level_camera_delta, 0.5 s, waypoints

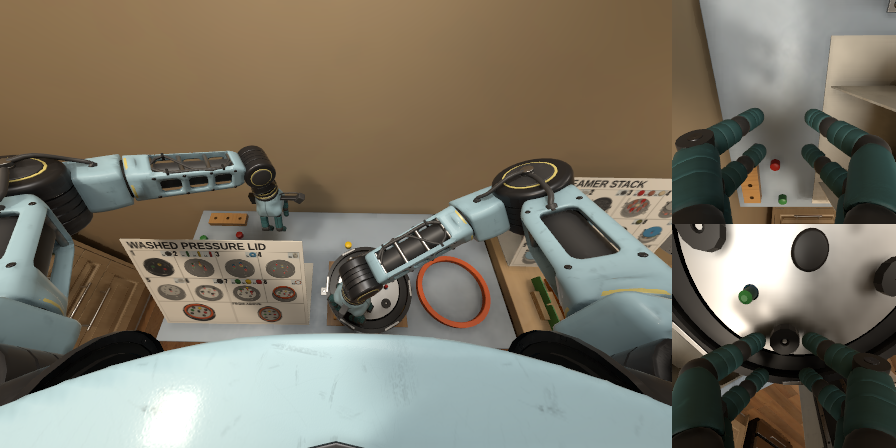R 35 641 105, -5 100 -7, 82 0 -57, 30, tips 19 -23 131, 19 23 131, -19 22 131, -19 -22 131. L -170 574 339, 0 100 0, -3 0 -100, 34, tips 18 25 131, 19 -25 131, -19 -25 131, -19 25 131. Base. Head 0 60. Camera 730, 0 87 49, 100 0 0

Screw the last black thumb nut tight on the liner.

R510501497500435500476t500518494i500474490m500475490r500525490 L500500500500500500499t500501500i500500500m500500500r500500500 B500500500
